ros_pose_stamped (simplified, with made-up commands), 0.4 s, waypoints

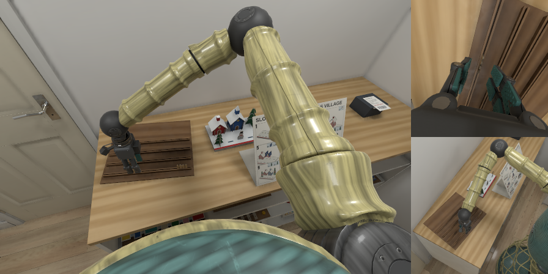R 639 63 78, 0 1 -100, 95 -30 0, 45. Base. Head -24 49. Camera 122 -32 741, 61 -26 -75, -40 -92 0
pose: {position: {x: 0.6391, y: 0.0625, z: 0.0784}, orientation: {x: -0.805, y: -0.593, z: -0.001, w: 0.004}}
gripper: {position: 0.0450}
base: {forward: 0.0000, left: 0.0000, turn_left: 0.000}
head: {pan: -0.411, tilt: 0.847}

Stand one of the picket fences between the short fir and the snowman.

pose: {position: {x: 0.6388, y: 0.0622, z: 0.0440}, orientation: {x: -0.805, y: -0.593, z: -0.003, w: 0.000}}
gripper: {position: 0.0170}
base: {forward: -0.0001, left: 0.0000, turn_left: 0.000}
